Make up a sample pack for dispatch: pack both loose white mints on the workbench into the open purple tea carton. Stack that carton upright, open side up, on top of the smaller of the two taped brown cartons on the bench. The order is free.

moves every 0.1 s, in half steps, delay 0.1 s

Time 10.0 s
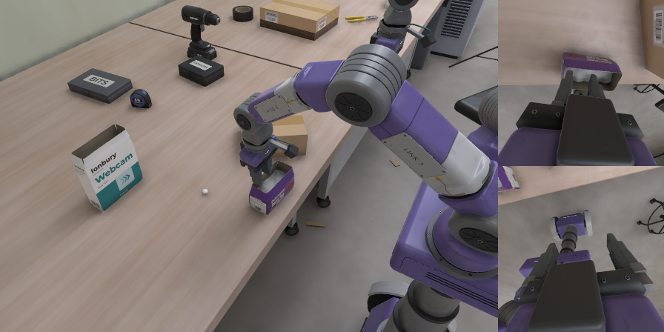C542 R585628468500600500554500584094e654548452 L503672427507599515560484578032e542573373

L396512516500498515500
L396518516501498518503
L402526517501498518500
L407534517501500518503
L423538515501500518500
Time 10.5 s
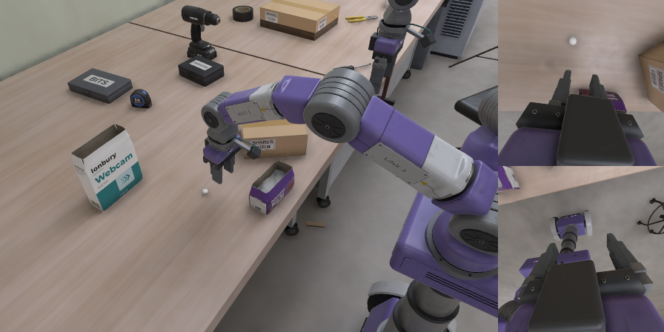C542 R585628468500600500554500584094e654548452 L475676431492599515561493579041e535586380

L441538513501498518500
L463532509500498513500
L482524505500500509500
L494512504
L499506502502500501504
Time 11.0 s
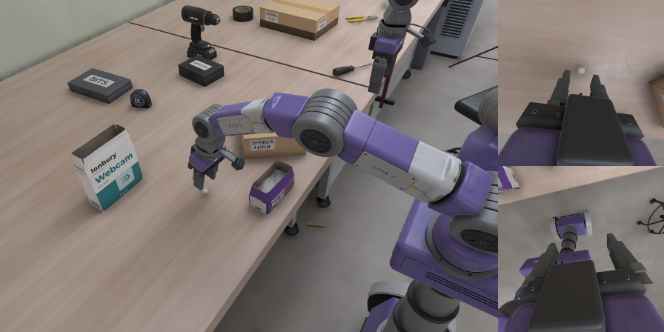C542 R584628468500600500554500584094e654548452 L464684434481597515561500580041e531599385

hold
hold
hold
L502500501500500500497
hold
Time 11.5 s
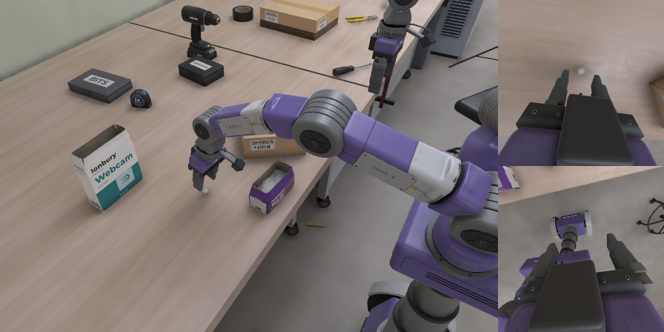C542 R584628468500600500554500584094e654548452 L464684434481597516561499580045e531599385

hold
hold
L497514501500500500497
L496530505500500500494
L493542506
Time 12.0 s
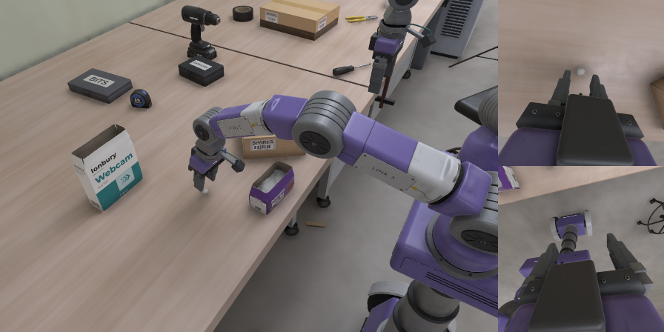C542 R585628468500600500554500584094e654548452 L464686434481597516561499580036e531600385

L492540507500500500494
L493534506
L494522504
L497510501
hold
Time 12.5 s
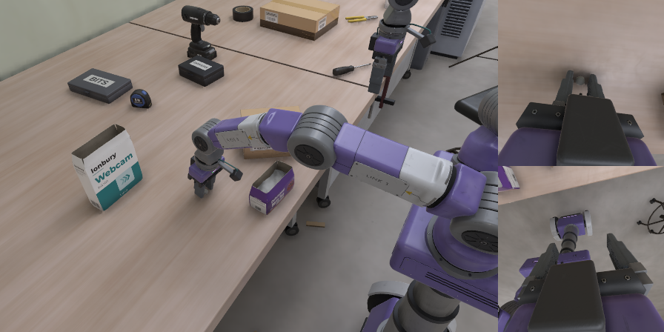C542 R584628468500600500554500584094e654548452 L462695436481597515561499580030e530609388

L500500500500500500470
hold
hold
hold
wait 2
L504486500
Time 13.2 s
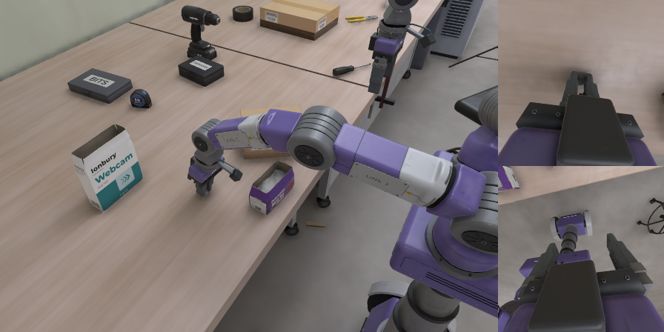C542 R584628468500600500554500584094e654548452 L462695436481597516561499580016e530609388

L512468499499500497500
L528450497500500491500
L548442496500500487500
L571438493500502487500
L589442492500502487500
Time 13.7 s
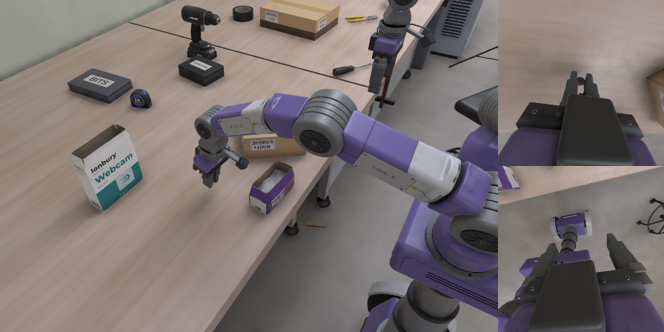C542 R584628468500600500554500584094e654548452 L470684435487598515561495579016e531599385

L596450491499500484500
L599460490499500484500
L601468491499502484500
L596474491499502484500
L586484491500502485500
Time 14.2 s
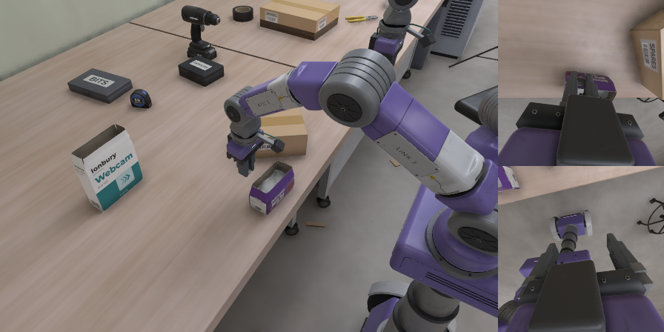C542 R584628468500600500554500584094e654548452 L497672432501599515560488579016e540577378

L573494494500500485500
L552502497499500488500
L531508499499502493500
L515506500
hold
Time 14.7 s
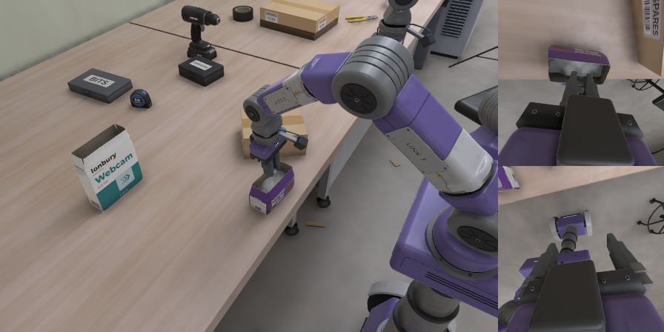C542 R584628468500600500554500584094e654548452 L512671431510598514560482578016e544571375

hold
hold
L503518503
L506536507
L507554508
L509564509
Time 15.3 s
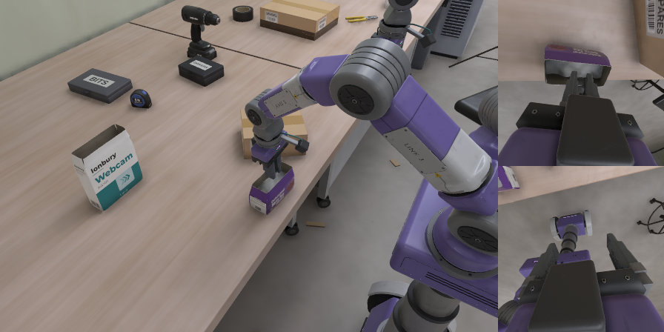C542 R584628468500600500554500584094e654548452 L512675431511598514560482578016e543573377

L507564510
L505552509
L504536506
L505522504500500500515
L504510502500500500512
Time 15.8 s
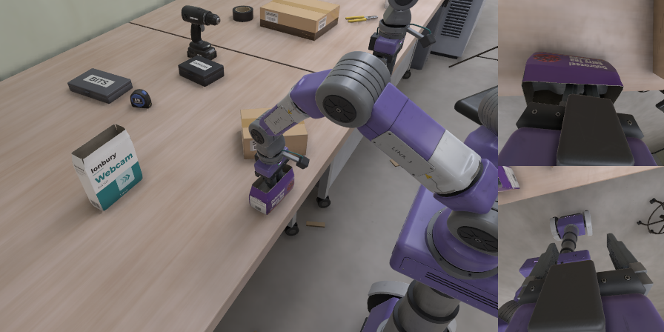C542 R584628468500600500554500584094e654548452 L514690434511598514560482578016e540580382

hold
hold
hold
hold
hold
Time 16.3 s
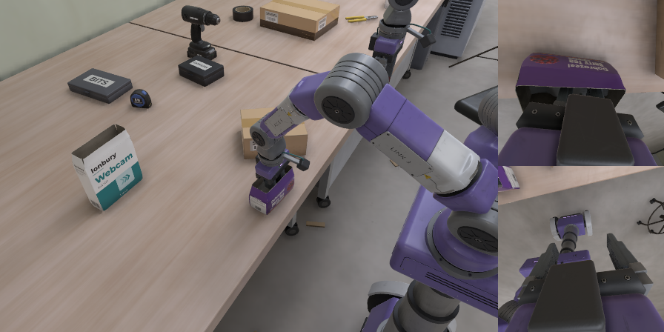C542 R584628468500600500554500584094e654548452 L515691434511598514560482578028e539581383

hold
L498486499
L496470498e503486484
L495450496
L492434490503500499503
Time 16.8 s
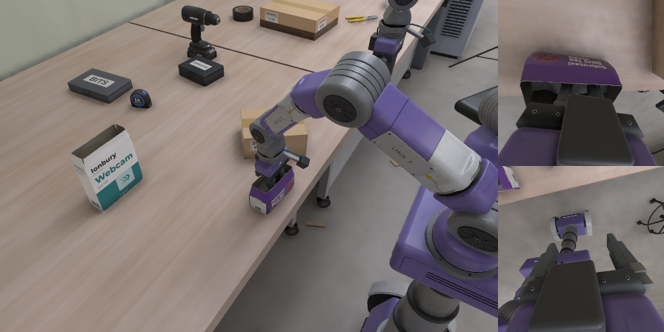C542 R584628468500600500554500584094e654548452 L514688434511598514560482578028e540579381

L489428482506502496500
L485434475510502493508
L483456475513504491500
L484478477518512490521
L491494487517542501500
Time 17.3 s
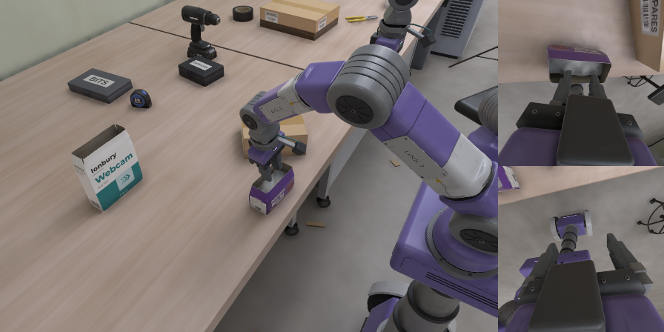C542 R585628468500600500554500584094e654548452 L511671429515597521560474576036e541572370

L497498497517574516522
L499500502518592524500
L500500500519598526525
L500502500519598526500
L500502500519598526509
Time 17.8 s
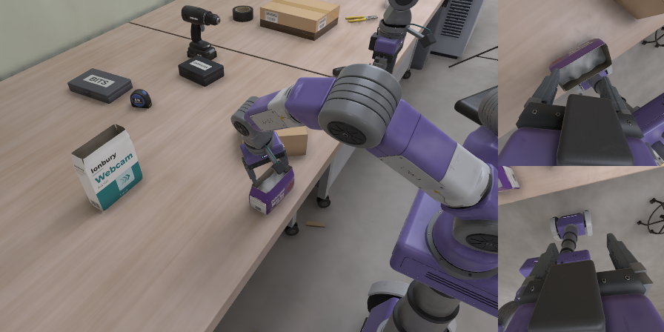C542 R585628468500600500554500584094e654548452 L509670427519595525596477516085e537576362

L499500502518592524500
L500500500515580520500
L502506501509552513500
L503512503506524507500
L501510503503508503500
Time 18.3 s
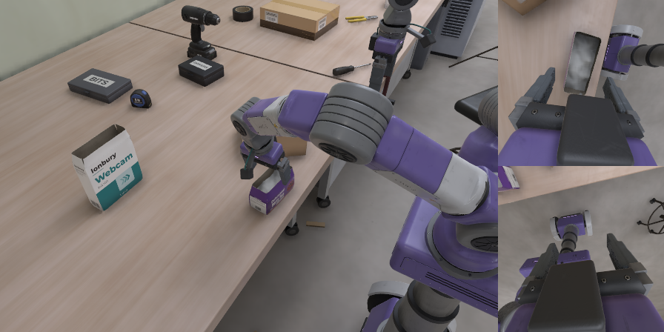C542 R584628468500600500554500584094e654548452 L509671427519595525582498442094e534579357

L500504500500502500500
L500500500
hold
L500502500
L501512503
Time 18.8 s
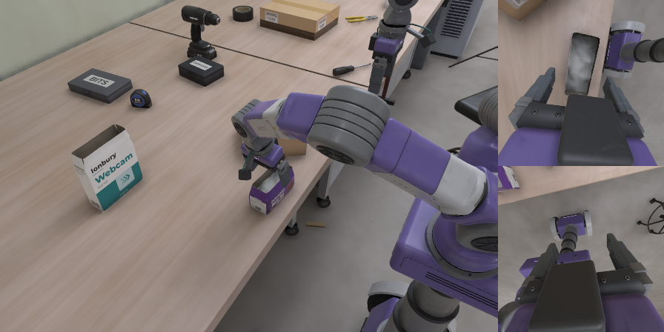C542 R584628468500600500554500584094e654548452 L509672427519595525579500439094e533580358

L503528508
L507548514
L510562516
L512564517
L510556516500500500488
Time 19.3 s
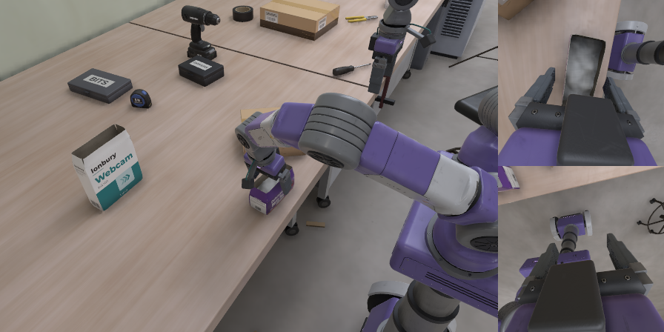C542 R584628468500600500554500584094e654548452 L511684430520595525579499439094e531585361

L507542510
L505528504
L503512503
hold
L500500500
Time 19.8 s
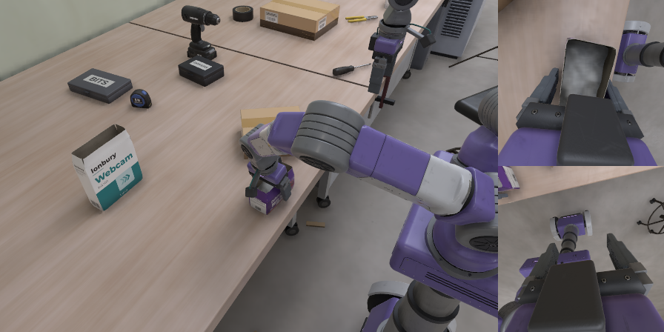C542 R584628468500600500554500584094e654548452 L513692432520595525579499439082e528591365

L500500500500500500480
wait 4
L500500500500500500492
hold
hold
L499484502500498500500
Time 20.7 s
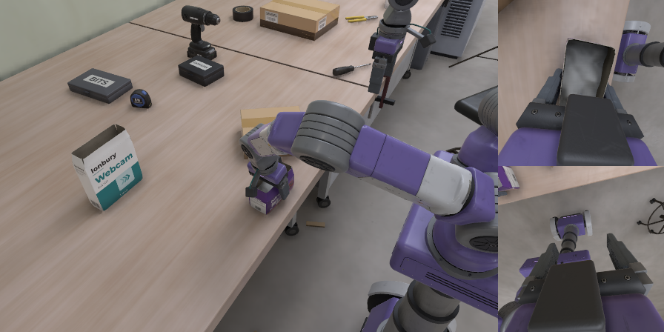C542 R584628468500600500554500584094e654548452 L513692432520595525579499439069e528591365

L500464504500496500500
L500442515500486500500
L498426528500474500500
L498420547500470500500
L499424565500470500500
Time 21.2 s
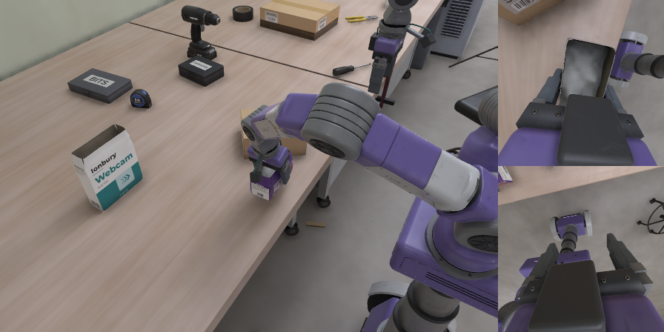C542 R584628468500600500554500584094e654548452 L512678437516595527587499451069e532584365

L501434580500470500500
L502446587500470500500
L503456594500468500500
L501462599499468502500
L500472601501470503500
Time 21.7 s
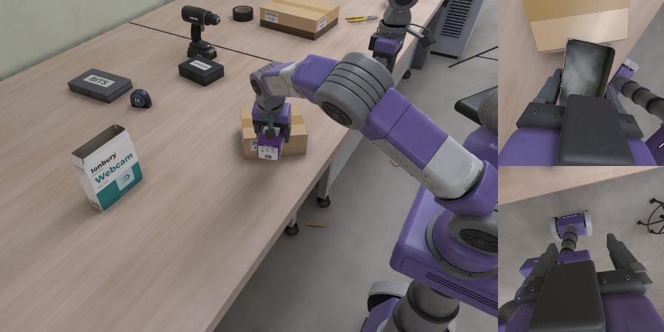C542 R584628468500600500554500584094e654548452 L513663460508595530598499479069e539579379

L503482600502470501500
L505492599500470500500
L505500599500470500500
L503508585502468501500
L499516564502470501500
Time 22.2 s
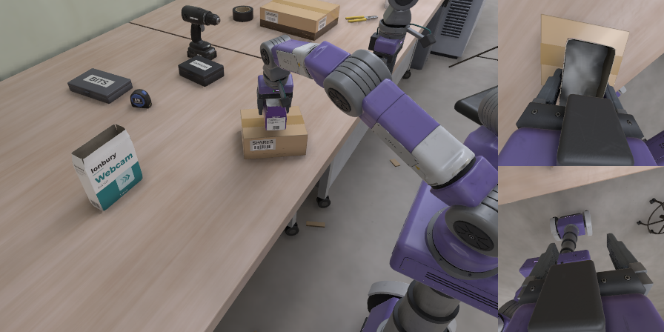C542 R584628468500600500554500584094e654548452 L515660487499595531600499508069e548589402

L498520539501478503500
L498520519501488503500
L497510507
hold
hold
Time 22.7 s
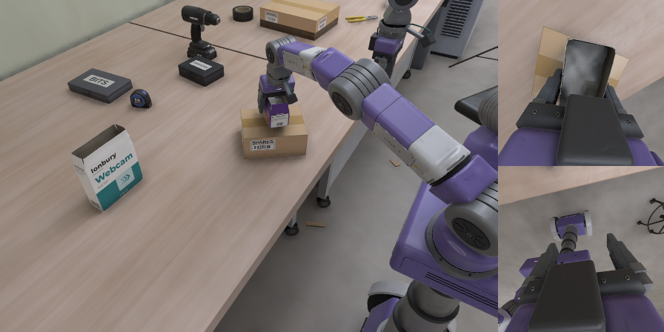C542 R584628468500600500554500584094e654548452 L515664495493595531598500522069e552598412

hold
hold
L501510498
L499520497
L498524499
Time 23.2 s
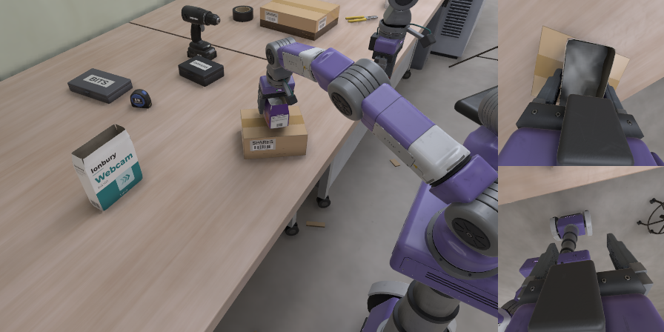C542 R584628468500600500554500584094e654548452 L515666495493595531598500522069e552598412

L497522501500498500500
L498516499
L499510497
L500504500
L500502500
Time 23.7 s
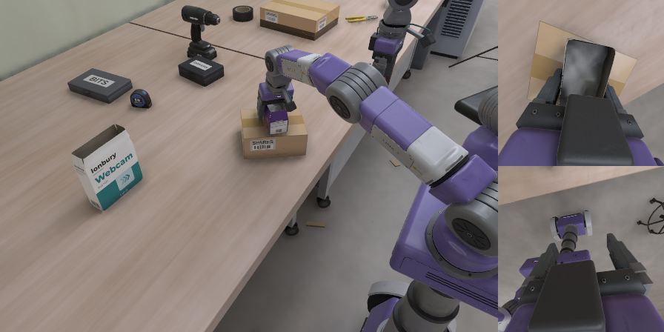C542 R584628468500600500554500584094e654548452 L514671495493595531597500523069e551600412

hold
hold
L500500500500500500525
hold
hold
hold
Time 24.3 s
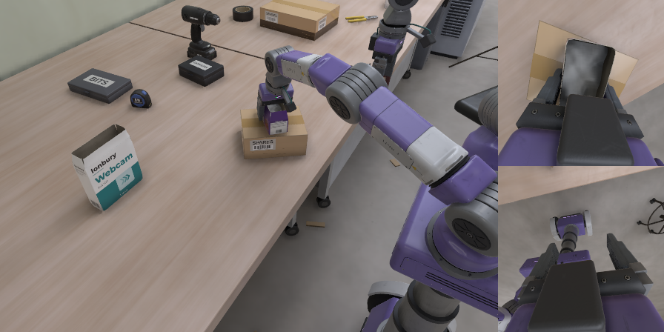C542 R584628468500600500554500584094e654548452 L514671495493595531597500522076e551600412

hold
hold
L500498500
L502486496
L502470490
L503450484
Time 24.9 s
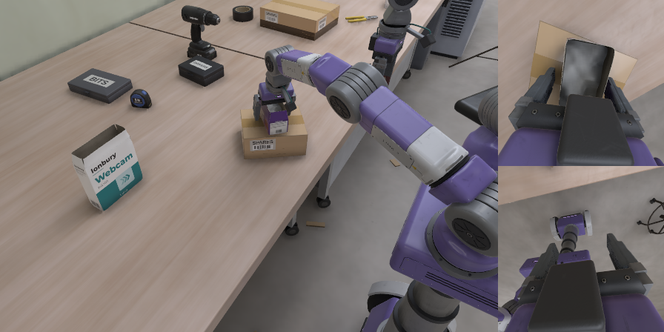C542 R584628468500600500554500584094e654548452 L514670495493595531597500523094e551599412

L505434480
L512420470
L519416458
L528422449
L534432445
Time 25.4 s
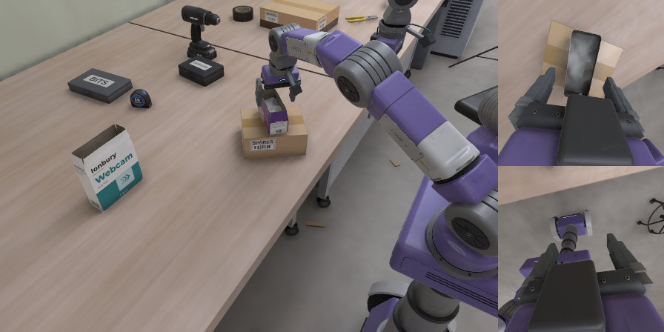C542 R584628468500600500554500584094e654548452 L516651487493595531597500523094e553583403

L530446450
L523458460
L517470473
L512480483
L506492492
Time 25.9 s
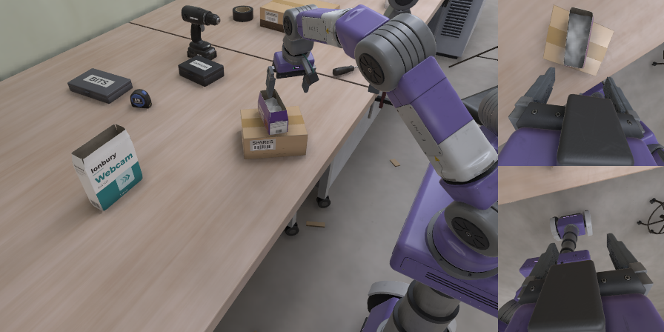C542 R584628468500600500554500584094e654548452 L523637475493595531597500523094e556568390

hold
hold
hold
hold
hold
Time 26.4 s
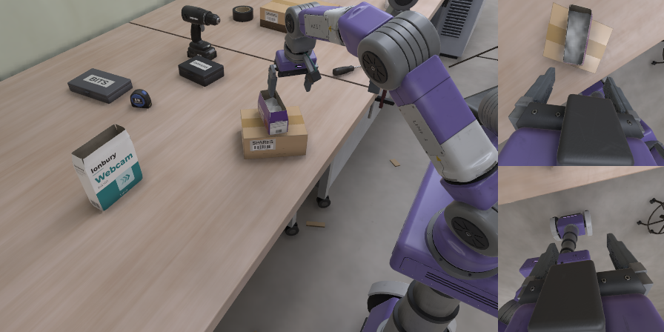C542 R584628468500600500554500584094e654548452 L524636474493595531597500523094e557567389

hold
hold
hold
hold
hold
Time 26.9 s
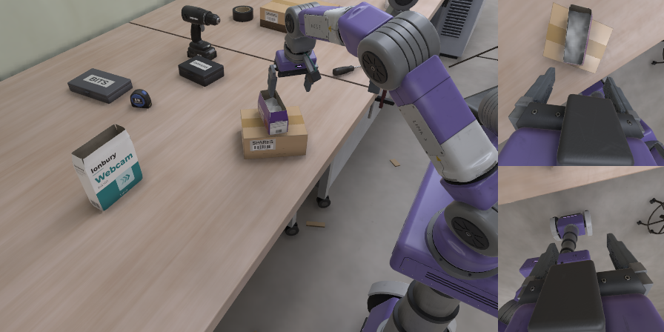C542 R584628468500600500554500584094e654548452 L524636474493595531597500523094e557567389

hold
hold
hold
hold
hold
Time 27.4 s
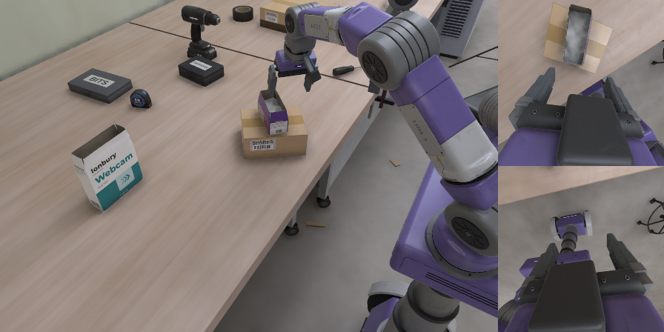C542 R584628468500600500554500584094e654548452 L524636474493595531597500523094e557567389

done
